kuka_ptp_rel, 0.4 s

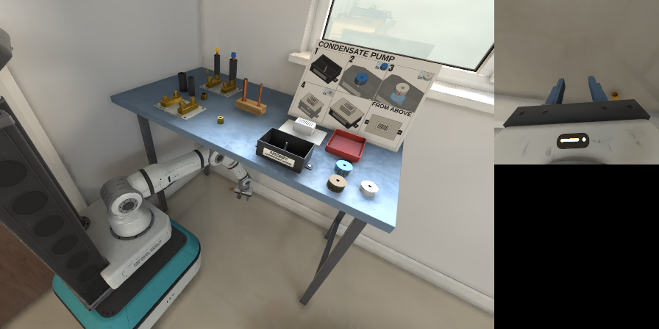R joints 15 82 67 13 24 -45, 703 -150 80, 16 5 -98, -31 95 0, 46. Torso joints 7. Camera -177 -624 1222, 67 36 -64, 54 -84 9

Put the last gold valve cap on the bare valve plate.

PTP_REL {A1 -6.21, A2 1.31, A3 -3.61, A4 2.37, A5 1.57, A6 -4.16}
